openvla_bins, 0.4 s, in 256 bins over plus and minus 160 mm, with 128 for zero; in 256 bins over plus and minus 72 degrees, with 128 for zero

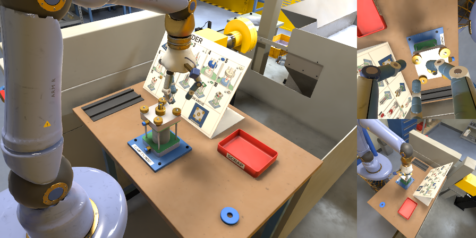R -2 -71 759, -3 77 63, -100 -7 5, 41, tips 0 -30 147, 24 14 147, -24 14 147. Base. Camera 646, 3 -77 -64

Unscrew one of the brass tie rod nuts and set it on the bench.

128 132 133 128 128 128 89 128 126 128 130 130 128 126 130 128 128 128 128
